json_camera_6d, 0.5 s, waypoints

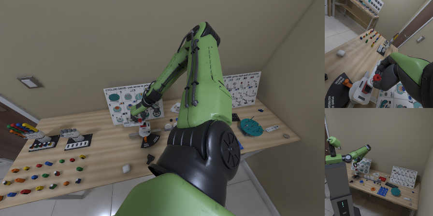R -140 72 673, -1 62 79, -98 13 -12, 18, tips 15 28 125, 23 63 125, 7 60 125, -10 43 56. Base. Head -58 50. Camera 774, 0 -64 -77
{"arm": {"position": [-0.140, 0.072, 0.673], "rotation": [0.175, 0.776, -0.606, -0.985, 0.131, -0.116], "gripper": 0.018, "thumb": [0.015, 0.028, 0.125], "index": [0.023, 0.063, 0.125], "middle": [0.007, 0.060, 0.125], "ring": [-0.010, 0.043, 0.056]}, "base": [0.000, 0.000, 0.000], "head": [-1.011, 0.873]}

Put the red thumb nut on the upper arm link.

{"arm": {"position": [-0.141, 0.072, 0.673], "rotation": [0.176, 0.762, -0.623, -0.984, 0.141, -0.106], "gripper": 0.003, "thumb": [0.015, 0.036, 0.122], "index": [0.023, 0.060, 0.124], "middle": [0.006, 0.055, 0.123], "ring": [-0.010, 0.043, 0.056]}, "base": [0.000, 0.000, 0.000], "head": [-1.011, 0.873]}
